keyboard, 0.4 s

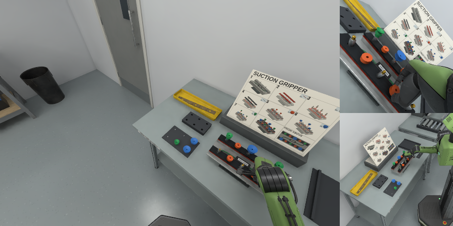R 371 631 207, 15 98 -9, 52 0 85, 10, tips 11 29 124, 16 62 125, 6 45 63, -10 43 56. Base. Camera 1598, 0 74 67, 100 0 0

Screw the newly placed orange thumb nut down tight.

> x10 thumb 1 0 -1
